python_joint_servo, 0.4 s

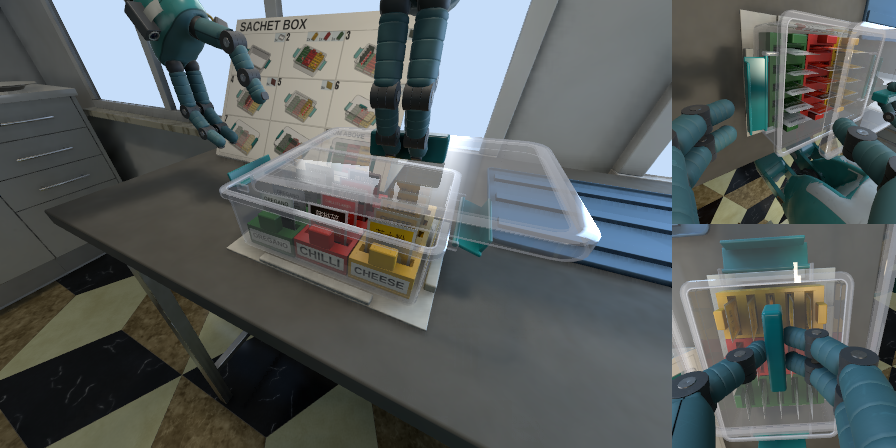R joints 104 31 -82 90 -79 86 91, 424 19 145, -1 -4 -100, -98 21 1, 9, tips 0 -20 145, 12 6 146, -12 6 147. L joints 78 71 -72 82 -48 76 -82, 484 233 142, -12 -60 -79, -16 -77 61, 78, tips 0 48 146, 12 -47 147, -12 -47 147. Torso joints 486. Base. Head 15 35. Camera 193 23 209, 79 21 -58, 26 -97 0
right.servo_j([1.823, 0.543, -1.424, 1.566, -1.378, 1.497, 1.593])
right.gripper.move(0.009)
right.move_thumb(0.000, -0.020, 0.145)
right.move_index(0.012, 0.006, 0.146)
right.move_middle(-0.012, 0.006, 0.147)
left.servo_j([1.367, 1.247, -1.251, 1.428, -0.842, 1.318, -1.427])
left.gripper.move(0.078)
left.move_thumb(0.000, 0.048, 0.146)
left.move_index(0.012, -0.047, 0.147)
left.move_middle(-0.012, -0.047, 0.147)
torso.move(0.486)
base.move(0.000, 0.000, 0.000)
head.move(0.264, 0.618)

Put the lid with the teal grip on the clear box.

right.servo_j([1.856, 0.340, -1.423, 1.290, -1.379, 1.513, 1.520])
right.gripper.move(0.000)
right.move_thumb(0.000, -0.004, 0.139)
right.move_index(0.012, -0.007, 0.141)
right.move_middle(-0.012, -0.007, 0.141)
left.move_thumb(0.000, 0.049, 0.146)
head.move(0.265, 0.615)
